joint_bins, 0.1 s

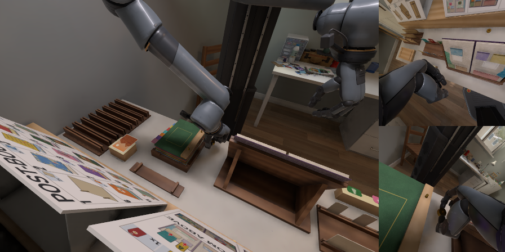R joints 27 57 -88 106 83 -41 -91, 221 -164 42, 0 1 -100, -66 75 0, 7, tips 17 29 107, 25 61 108, 6 44 65, -13 41 58. L joints -1 26 -52 134 3 -113 76, 307 86 271, -44 -8 -90, -83 -34 44, 10, tips 17 -33 124, 25 -60 124, 6 -61 125, -14 -61 121. Torso joints 931. Base. Camera 677 -337 513, -76 12 -64, 9 99 8

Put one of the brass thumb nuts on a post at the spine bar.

128 129 129 128 128 129 129 0 128 128 128 128 128 128 128 128 128 128 128 128 128 128 128 128 128 128 128 28 128 128 128 128 128 128 128 128 128 128 128 128 128 128 128 128
